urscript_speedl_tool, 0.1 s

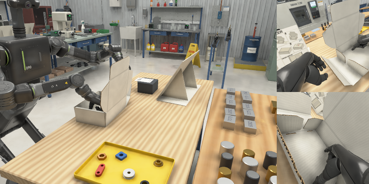R -201 526 1025, 0 100 0, 99 0 12, 73, tips 13 -13 122, 15 107 123, 6 43 75, -10 40 66, -21 39 60. L -106 418 1309, -15 92 -36, -83 8 55, 14, tips 15 -32 124, 21 -62 125, 4 -61 125, -12 -61 122, -28 -63 109. Base. Camera 538, 0 36 93, 100 -1 0

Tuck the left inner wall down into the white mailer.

speedl(in_tool([0.000, 0.000, 0.000, 0.00, 0.00, 0.00]), a=5) # right
rq_move(100) # right
set_thumb([0.000, 0.000, 0.000]) # right
set_index([0.000, 0.000, 0.000]) # right
set_middle([0.000, 0.000, 0.000]) # right
set_ring([0.000, 0.000, 0.000]) # right
set_little([0.000, 0.000, 0.000]) # right
speedl(in_tool([-0.033, -0.001, 0.118, 0.04, 0.08, 0.02]), a=5) # left
rq_move(251) # left
set_thumb([0.000, 0.000, 0.000]) # left
set_index([0.000, 0.000, 0.000]) # left
set_middle([0.000, 0.000, 0.000]) # left
set_ring([0.000, 0.000, 0.000]) # left
set_little([0.000, 0.000, 0.000]) # left
set_base([0.000, 0.000, 0.00])
